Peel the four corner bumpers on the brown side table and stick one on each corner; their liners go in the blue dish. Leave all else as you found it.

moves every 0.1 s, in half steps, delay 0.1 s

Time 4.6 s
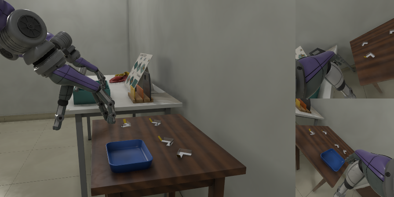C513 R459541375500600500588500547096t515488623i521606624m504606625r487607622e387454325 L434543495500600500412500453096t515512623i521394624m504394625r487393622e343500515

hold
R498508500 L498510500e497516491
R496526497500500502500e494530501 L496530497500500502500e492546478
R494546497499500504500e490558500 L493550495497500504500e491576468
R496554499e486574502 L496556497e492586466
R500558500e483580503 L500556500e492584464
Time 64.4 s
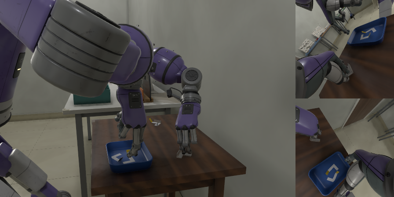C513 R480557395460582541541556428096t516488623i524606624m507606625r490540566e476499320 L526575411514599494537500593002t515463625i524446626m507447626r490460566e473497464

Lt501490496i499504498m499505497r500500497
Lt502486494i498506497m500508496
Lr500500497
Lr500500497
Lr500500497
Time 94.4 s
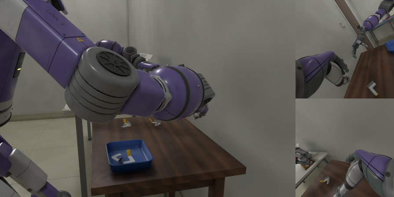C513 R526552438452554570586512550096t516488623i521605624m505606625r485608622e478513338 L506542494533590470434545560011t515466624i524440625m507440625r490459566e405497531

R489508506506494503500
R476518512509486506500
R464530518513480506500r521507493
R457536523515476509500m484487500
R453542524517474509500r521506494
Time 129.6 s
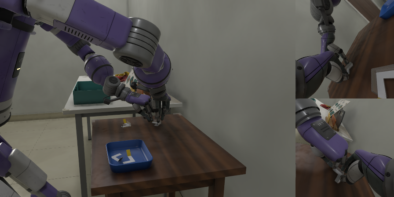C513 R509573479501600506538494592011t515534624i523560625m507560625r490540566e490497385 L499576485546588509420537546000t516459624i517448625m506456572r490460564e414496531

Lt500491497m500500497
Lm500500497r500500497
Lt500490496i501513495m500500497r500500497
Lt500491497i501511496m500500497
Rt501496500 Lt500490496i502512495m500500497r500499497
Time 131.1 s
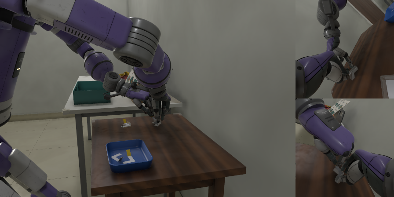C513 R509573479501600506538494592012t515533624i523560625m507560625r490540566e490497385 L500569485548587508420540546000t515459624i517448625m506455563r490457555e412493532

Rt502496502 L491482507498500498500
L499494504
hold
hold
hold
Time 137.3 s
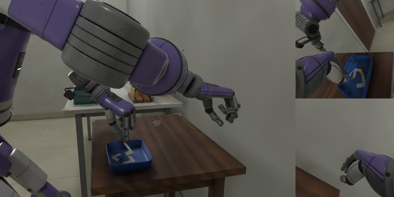C513 R551550403537593507591462516012t515533624i523560625m507560625r490540566e482498328 L479564407517598506410513542000t515464624i516445627m506456566r490459560e446522491

Li499497499m500500505r500500504
Lm500500502
Lm500500502
Lr500500501
hold
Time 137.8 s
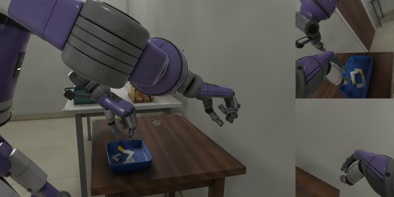C513 R551550403537593507591462516012t515533624i523560625m507560625r490540566e482498328 L479564407517598506410513543007t515468624i515438625m506456573r490460565e446522491

L500494500
L500480500
L500470500
L502468500e517488497
L500474500
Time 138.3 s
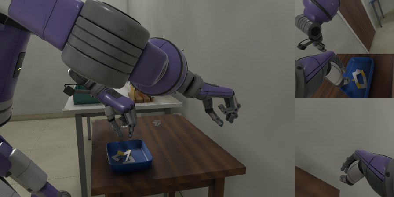C513 R551550403537593507591462516012t515533624i523560625m507560625r490540566e482498328 L479561407517598506410513543007t515468624i515438625m506457574r490460566e446521491

hold
hold
hold
hold
Lt500502501i500497501m500500501
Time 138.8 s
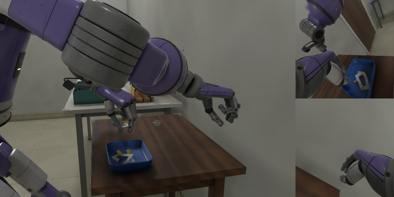C513 R551550403537593507591462516012t515533624i523560625m507560625r490540566e482498328 L479557407517598506410513543007t515468624i515438625m506457574r490460566e448520491

Lt499512502i500486502m499500512
Lt499527502i502474502m498484536
Lt500536499i507465499m497456547
Lt501532497i507471497m500446535
Li506483496m502453514
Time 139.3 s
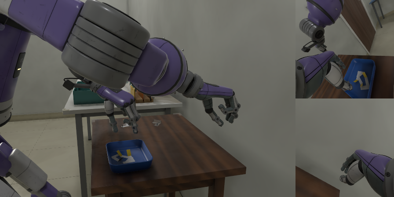C513 R551550403537593507591462516012t515533624i523560625m507560625r490540566e482498328 L479557407517598506410513543052t514493627i518411628m504442611r490460566e448520491

Lm502475502
hold
hold
hold
L503484507500504500500t500491502i501502500m500504500
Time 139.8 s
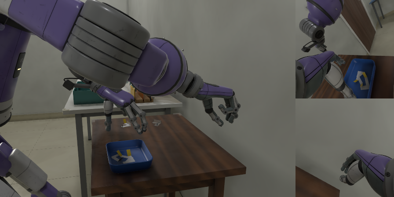C513 R551550403537593507591462516012t515533624i523560625m507560625r490540566e482498328 L479557407517598506410513543096t515512623i523398626m506394626r490460566e448520491

L507472516502510500500t500486502i501507500m500510500
L514478535502520502500t500485501i500508500m500511500
L518492550501530504500t500489500m500511500
R500500500 L520500558501536504500t499491499i500507499m500512500
L522504561501538504500t499489500i500509500m500512500e482428582
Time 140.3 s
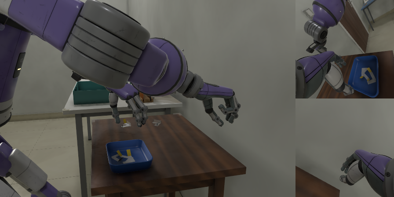C513 R551550403537593507591462516012t515533624i523560625m507560625r490540566e482498328 L482554416516599505419511558072t515495625i523408626m506408626r490460566e448513501

L522506563501538506500t500488500i500509500m500512500
L522506563503538507500t500489500i500510500m500512500
L522506563501538504500t500491500i500509500m500512500
L522506561501538504500t500491500i500511500m500513500
L522508561501538506500t500491500i500513500m500513500
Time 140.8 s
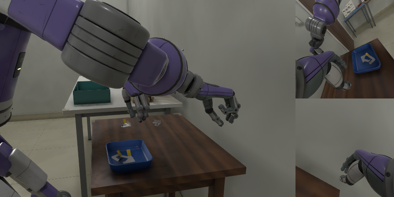C513 R551550403537593507591462516012t515533624i523560625m507560625r490540566e482498328 L487555432513599501444506583039t515479625i524423626m506427626r490460566e443494519

L522510561501538506500t500490500i500514500m500506500
L522510561501536504500t500496499i500508499m500506499
L524510561503534505500t500496499i500506499
L524512561503536505500t500499499m500502499
L522512561503538505500t501495499i500504499m500502499r500500498
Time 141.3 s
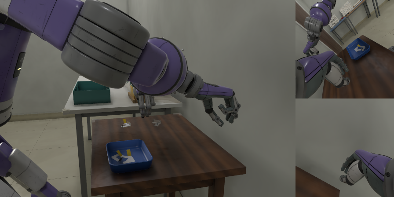C513 R551550403537593507591462516012t515533624i523560625m507560625r490540566e482498328 L493558448510600500474503597016t515469624i524439625m506439625r490460566e444477524

L520514558501540504500t500499500i500501500m500501500r500501500
L520516560501540504500r500501500
L520516558503540507500t500497499i500502499m500502499r500500499
L522516559503540505500t500501500i500499500m500499500r500499500
L522518559503538505500t500498500i500501500m500501500e531510475
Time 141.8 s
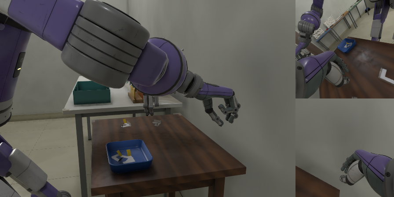C513 R551550403537593507591462516012t515533624i523560625m507560625r490540566e482498328 L499561464504600499510501600010t515466623i524441624m506441624r490460565e445482523

L522520561503538505500t500495499i499502500m500502500r500499498
L522516559504538503500t501491498i499505499m500504499r500500497
L521516554504536503500t500503501i500499501m500499501r500500501
L516514545503530505500t500505502i501497501
L512510535504522503500i501496501
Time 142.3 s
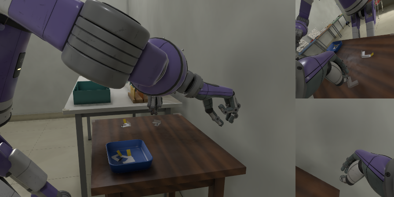C513 R551550403537593507591462516012t515533624i523560625m507560625r490540566e482498328 L504566480501600499542501591006t515463623i523442625m506442625r490460564e453486515

L508506522502512500500
L503504509502506500500
hold
L500500500502500500500
hold
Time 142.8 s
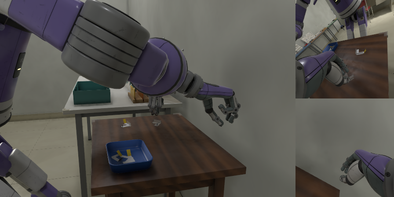C513 R551550403537593507591462516012t515533624i523560625m507560625r490540566e482498328 L505567483500600500550500587012t515467624i524440626m506440625r490459566e457488510

hold
hold
L500520500
L502538502500498500500
L500544502
L500538500
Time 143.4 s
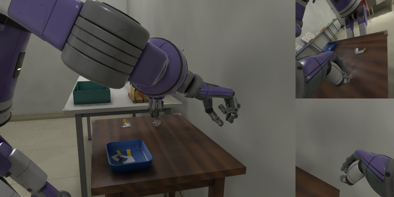C513 R551550403537593507591462516012t515533624i523560625m507560625r490540566e482498328 L506571484499600500549500587012t515467624i524440626m506440625r490459566e457490508

L500522500
hold
L502500500
Lm501499500
Lt500497500i500503500m500503500
Lt500494500i500506500m500505500
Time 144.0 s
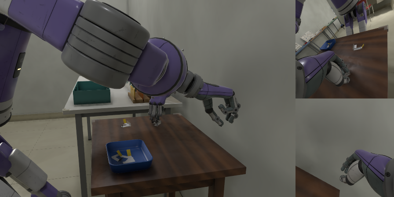C513 R551550403537593507591462516012t515533624i523560625m507560625r490540566e482498328 L506576484499600500549500587012t515467624i524440626m506440625r490459566e458493506

Li500501500
Lt500495500m500505500
Lt500500499m500505500
Lt500496498i499504499m500501499
Lt501490496i499507498m500503497r500500498
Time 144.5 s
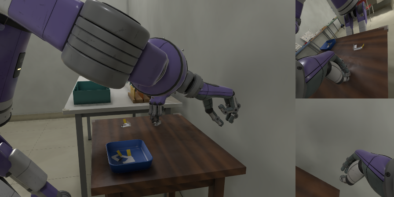C513 R551550403537593507591462516012t515533624i523560625m507560625r490540566e482498328 L506576484500600500549500587004t515463625i524441626m506447626r490459566e458493506

Lt501484495i499509498m500504497r500500497
Lt501487496m500505497
L500498500i499506498r500500497
Lr500500497
L500500500
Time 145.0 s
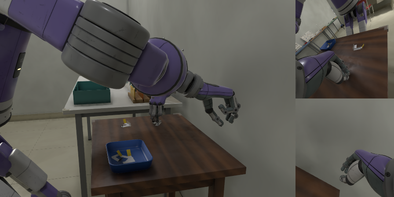C513 R551550403537593507591462516012t515533624i523560625m507560625r490540566e482498328 L506576484500600500549500587000t516459624i524445625m507446624r490459562e458493506

Lr500500497
hold
hold
R498484500502502502500t500494500i500506500m500507500 L500476500t501489496r500499498e498478514
R498468498505504507500t500491500i500509500m500509500 L500450498498498500500e496464526
R496468497509508516500 L504436490491494505500
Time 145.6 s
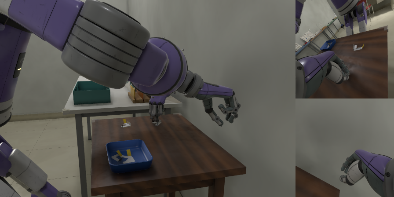C513 R551549403537593507592463515015t515532624i523562625m507562625r490540566e482498327 L506574484500600500549500587000t516459624i524445625m507446624r490459558e458492507

R494478497514512525500t500496500 L505436481482488509500i498506498r500499499
R495482495517514529500 L511446471476484510500
R495480493519514530500 L512456468471480513500
R493484493519512530500 L510468465469478513500
R493486495519512530500 L512472466469478513500
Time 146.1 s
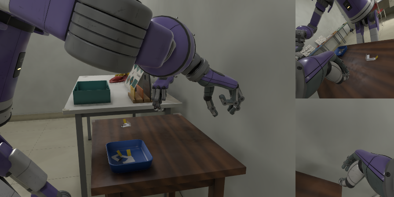C513 R549542402518597517598482501030t515524624i523569625m507569625r490540566e483493326 L507559477493598483538518591000t516459624i523445625m507446624r490457556e457488509

R493486495517514529500 L510476465469480513500
R493488495517514529500e505482495 L512478466469480513500e496532487
R493488493519514530500 L510478465469478513500e492540490
R493488493519514532500 L510478465469478513500e488542490
R493488495517514529500 L510478465469480513500e486540487
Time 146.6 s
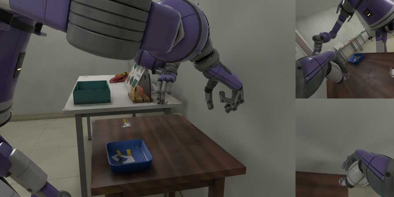C513 R546539402494594533599510488030t515524624i523569625m507569625r490540566e484489324 L510552467488588455516547587000t516459624i523445625m507446624r490457556e456495507

R493490495517512529500 L510480465469480513500e484542489
R493488495519512530500 L510480465469478513500e479542490
R491488492519514530500 L508480465469478513500e475544490
R491490492517514529500 L508480465469480513500e474544485
R491492494517514529500 L508480465469480513500e472548485
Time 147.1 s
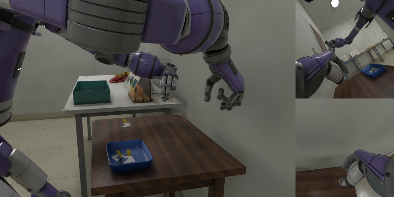C513 R543535401475583550590540481030t515524624i523569625m507569625r490540566e484487323 L513545457490571430493570571000t516459624i523445625m507446624r490457556e452506504

R493490495519514530500 L508480463469478513500e468548484
R491492492519514530500 L508480465469478513500e465548482
R491490492519512530500 L508480463469478513500e466550474
R489492494519512532500 L508482463469478513500t500490496i499507497m499505498r500499499e463554467
R491490494517514529500 L508480463472480511500e463548465
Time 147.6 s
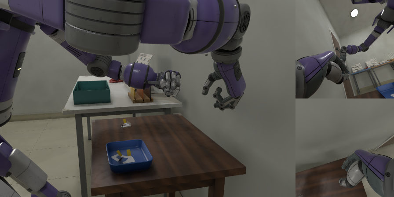C513 R540532400462563567572566479030t515524624i523569625m507569625r490540566e483488322 L516539446498547412472584546000t516459624i523445625m507446624r490457556e443519499

R489492494517514529500 L507480461469478513500e460550459
R491492494519514530500 L506478463469478513500e460544459
R489494494519514530500 L506480463469478513500e462544453
R489492496519512530500 L507480461469478513500e463544445
R489492494517512529500 L507482461469478513500
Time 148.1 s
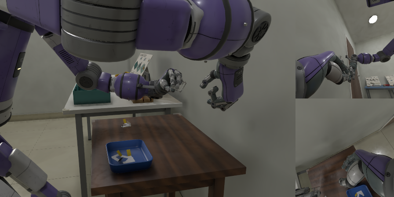C513 R537529399457539581549586485030t515524624i523569625m507569625r490540566e482489322 L518532436512523403456588515000t515460624i523446625m506446625r490456555e433531488

R489492496517514529500 L507480461470478511500
R489492496519514530500 L507480459470478511500
R486492498519514530500 L507480461470480511500
R485492504517512529500 L506482463472482511500
R481494515516510527500 L505484468476484510500
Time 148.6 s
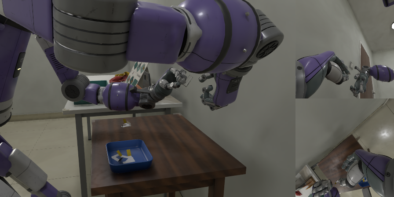C513 R534525398461513591522597496030t515524624i523569625m507569625r490540566e480492320 L521526426530498405446582481000t515460624i523446625m506446625r490456555e424539472

R480492531515510521500 L504488476482486509500
R478496543508506512500 L502494486491492505500
R482498548
R488500532 L500500500498500500500
hold
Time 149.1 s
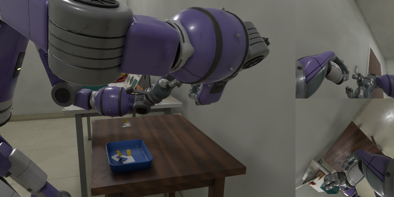C513 R529523407466498594507600505030t515524624i523569625m507569625r490540566e478496321 L522523420539488409444575466000t515460624i523446625m506446625r490456555e420542462

hold
hold
R502502514504504503500
R501502529505508505500
R500500535505508505500
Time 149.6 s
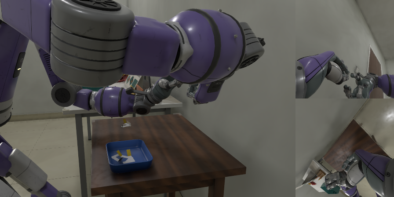C513 R529524409467497594506600505030t515524624i523569625m507569625r490540566e479496322 L522523420539487409444575465000t515460624i523446625m506446625r490456555e420542462

R499498530504504503500
R496500524502502500500
R495500519
R496500511
R499500506
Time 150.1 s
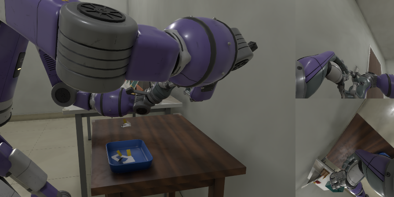C513 R528523416471494595504600508030t515524624i523569625m507569625r490540566e479499324 L522523421539487409444575465000t515460624i523446625m506446625r490456555e420542462

hold
hold
Rt500502500i500498500m500497500
Rt500505500i500496500m500495500
hold
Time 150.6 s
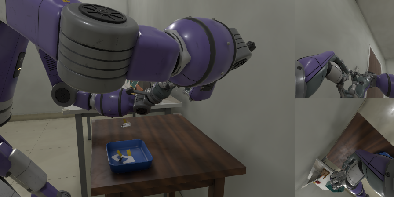C513 R528523417471494595504600508028t515525624i523568625m507568625r490540566e479499325 L522523421539487409444575465000t515460624i523446625m506446625r490456555e420542462

Rt500504500i500496500m500495500
Rt500503500i500496500m500495500
Rt500503500i500496500m500495500
Rt500499500i500496500m499500500
Ri500496500
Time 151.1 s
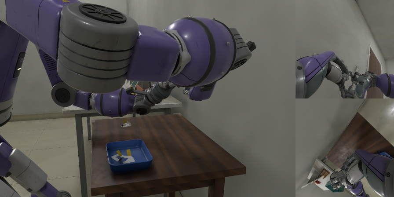C513 R528523417471494596504600508017t515530624i523562625m507562626r490540566e479499324 L522523421539487409444575465000t515460624i523446625m506446625r490456555e420542462

Rt500501500i501500500m500498499
Rt501507499i500498499m500496499
Rt501510498i499497499m500495499r500500497
Rt500507498
Rt500507498i499496499m500495498r500500497
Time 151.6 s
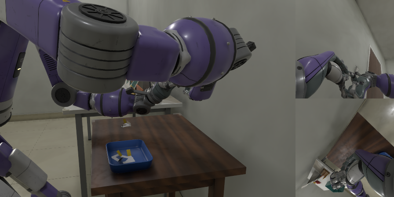C513 R528523417471494595504600508015t515531624i524561625m506561626r490540564e479499324 L522523421539487409444575465000t515460624i523446625m506446625r490456555e420542462

Rt501508497i499495498m500494497r500500497
Rt501508498
Rr500500497
Ri500497499r500501497
Lt501493498i499505498m500504498
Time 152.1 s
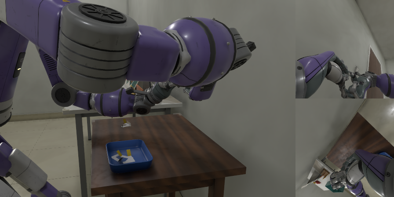C513 R528523417471494596504600508014t515531624i523560625m506560625r490540560e479499324 L522523421539487409444575465000t515460623i523446625m506446625r490456555e420542462

Lt500498499i500502499m500501499
Rt501509498r500501498 Lt500501500i500499500m500499500
Lt500501500i500499500m500499500
Lt500502500i500498500m500498500
Rr499501499 Lt500502500i500498500m500498500
Lt500502500i500498500m500498500
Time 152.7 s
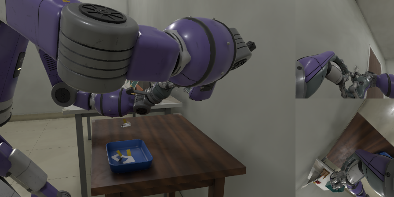C513 R528523417471494595504600508014t515531624i524561625m506560625r490542556e479499324 L522523421539487409444575465003t515462624i524444625m506444625r490456555e420542462

Lm500497500r500501501
Lt500502500i500498500r500502505
Lr500503506
L500500502t500502500r500502507
L494500513t500502501i500499501r500501505
